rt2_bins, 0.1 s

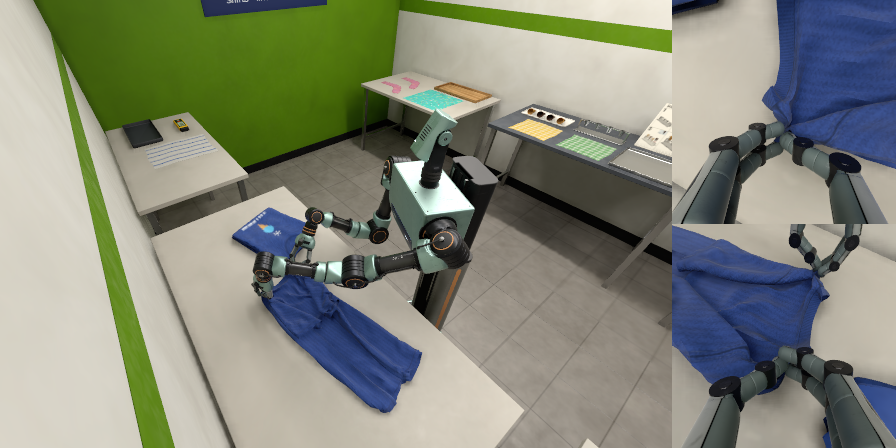R 541 -87 858, 43 51 -74, 86 -49 16, 0, tips 0 -4 143, 12 2 144, -12 8 146. L 690 32 858, 17 -21 -96, -62 74 -27, 0, tips 0 4 141, 12 -8 145, -12 -7 145. Base. Camera 526 816 1895, -13 -74 -67, -98 18 0

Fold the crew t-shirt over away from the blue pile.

0 128 128 128 128 128 128 255 128 129 128 128 128 128 128 128 128 128 128 128 128 128 128 255 128 128 128 128 128 128 128 128 128 128 128 128
